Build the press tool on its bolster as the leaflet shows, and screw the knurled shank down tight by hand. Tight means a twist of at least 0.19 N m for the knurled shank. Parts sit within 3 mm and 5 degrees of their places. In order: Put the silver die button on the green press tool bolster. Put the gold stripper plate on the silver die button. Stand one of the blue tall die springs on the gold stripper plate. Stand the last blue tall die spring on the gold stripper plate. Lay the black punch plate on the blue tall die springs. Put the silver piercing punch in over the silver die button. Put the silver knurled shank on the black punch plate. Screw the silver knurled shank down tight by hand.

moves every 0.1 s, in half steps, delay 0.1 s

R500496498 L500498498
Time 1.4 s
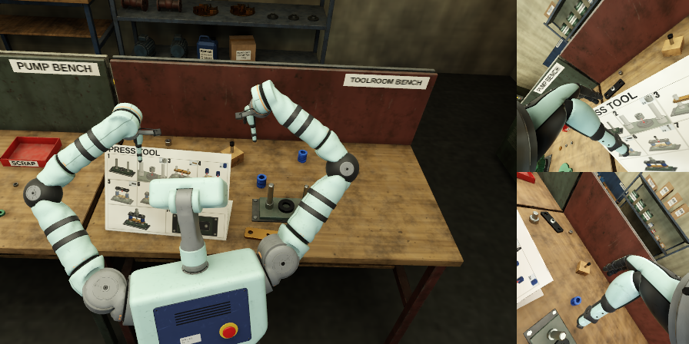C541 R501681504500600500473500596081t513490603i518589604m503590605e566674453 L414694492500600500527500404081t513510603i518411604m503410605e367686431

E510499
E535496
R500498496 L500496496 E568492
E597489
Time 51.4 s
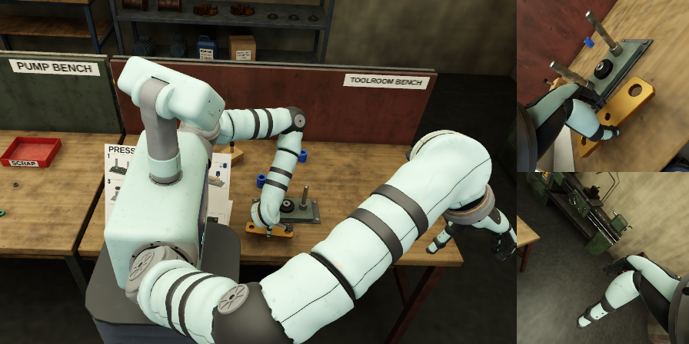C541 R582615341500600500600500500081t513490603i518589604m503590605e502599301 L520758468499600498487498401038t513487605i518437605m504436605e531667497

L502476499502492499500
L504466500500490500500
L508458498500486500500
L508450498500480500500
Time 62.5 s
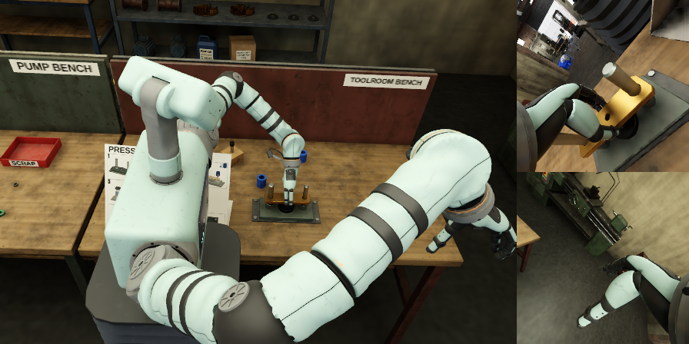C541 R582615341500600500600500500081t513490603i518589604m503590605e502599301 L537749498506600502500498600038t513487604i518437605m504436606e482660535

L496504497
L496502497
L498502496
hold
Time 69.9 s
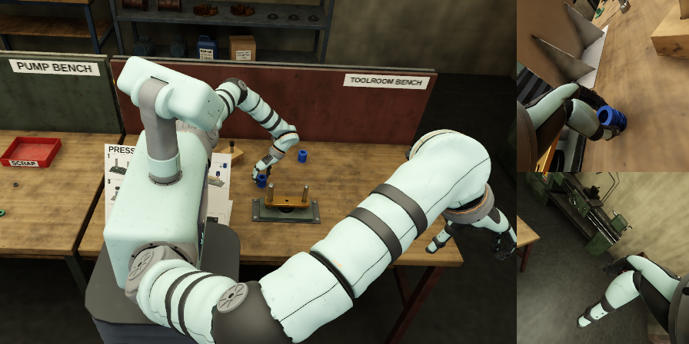C541 R582615341500600500600500500081t513490603i518589604m503590605e502599301 L514759533500600500582500557034t513485605i518439606m504439606e486664534

Lm500505498
Lt501483496i499512497m500507498
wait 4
L499488498499502498500
L498480496
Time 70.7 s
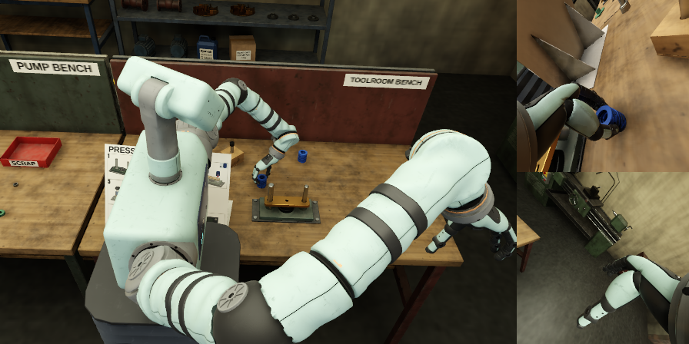C541 R582615341500600500600500500081t513490603i518589604m503590605e502599301 L514760533500600500582500557032t513483604i518440605m503439605e486664534

L498470496500504500500
L499460494500508500500
L500450491500512500500
L501444490500516500500
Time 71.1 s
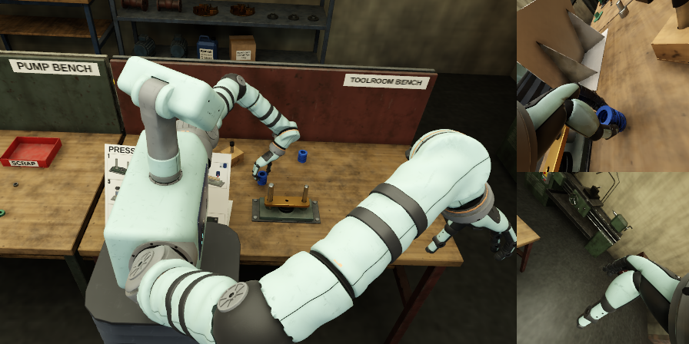C541 R582615341500600500600500500081t513490603i518589604m503590605e502599301 L514754532500600500585500553032t513483604i518440605m503439605e484660535

L502444487500520500500
L503448485500522500500
L503448480499524503500
L503446476499526503500
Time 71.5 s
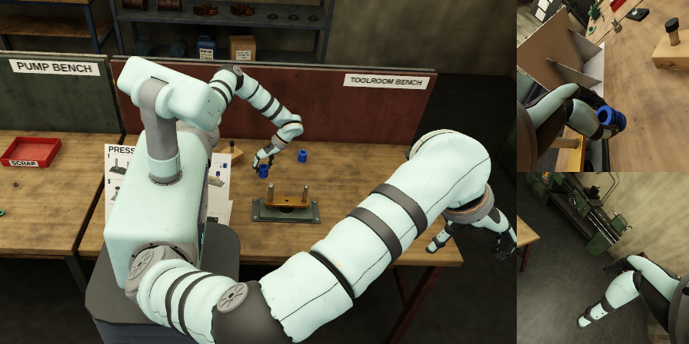C541 R582615341500600500600500500081t513490603i518589604m503590605e502599301 L515743530501600500592499540032t513483604i518440605m503439605e482652535

L505448475500528500500
L505448475500530500500
L505452472500530500500
L505458472500530500500
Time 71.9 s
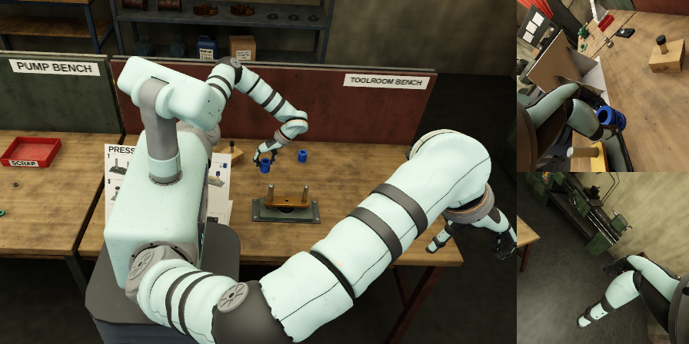C541 R582615341500600500600500500081t513490603i518589604m503590605e502599301 L516731525500600500598500519032t513483604i518440605m503439605e481646535

L507466471498532501500
L506474469498532501500
L507480467500532500500
L506484465500532500500
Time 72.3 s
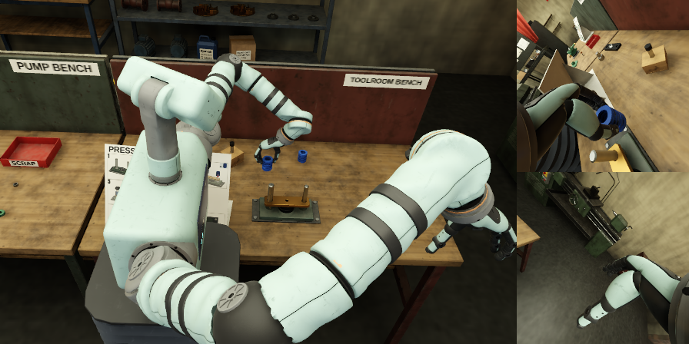C541 R582615341500600500600500500081t513490603i518589604m503590605e502599302 L518724519500600500600500495032t513483604i518440605m503439605e482644534

L506488465501532502500
L506488465500532500500
L505490463500532500500
L504492461500532500500
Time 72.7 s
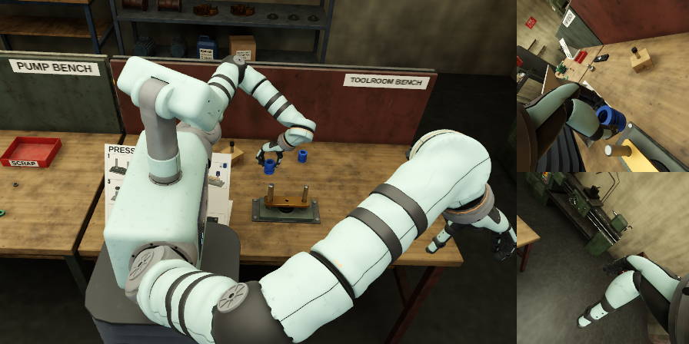C541 R582615341500600500600500500081t513490603i518589604m503590605e502599301 L519722511500600500595500470032t513483604i518440605m503439605e486645534

L504496461500532500500
L503498464500532500500
L502502470498528501500e528502489
L500504475498522501500e523504492
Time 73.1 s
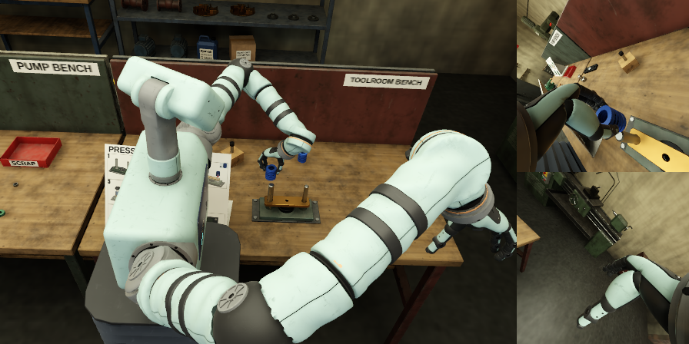C541 R582615341500600500600500500081t513490603i518589604m503590605e502599301 L521722503500600500585500447032t513483604i518440605m503439605e492647532

L501502481500516500500e516510496
L500500487500512500500e512508496
L498500492e509500495
hold
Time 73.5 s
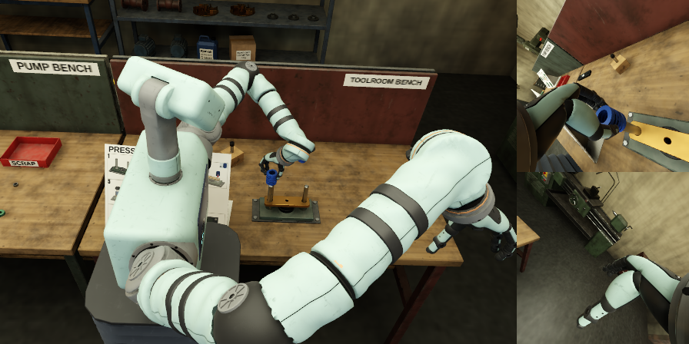C541 R582615341500600500600500500081t513490603i518589604m503590605e502599301 L521723499499600500576501436032t513483604i518440605m503439605e495648530

hold
hold
hold
L498498501
L500500500
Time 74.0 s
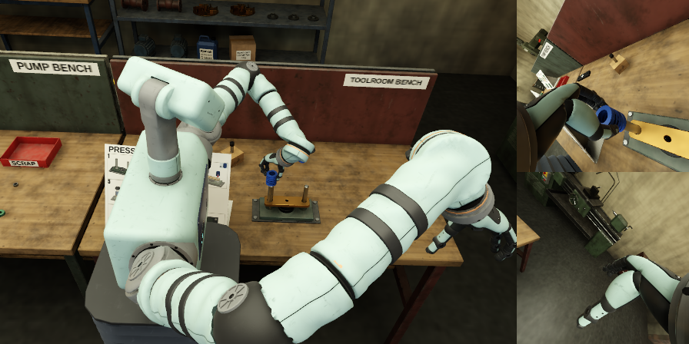C541 R582615341500600500600500500081t513490603i518589604m503590605e502599301 L521723499499600500576500435032t513483604i518440605m503439605e496647530

L499502498
L499504498
L499504498
L497506499
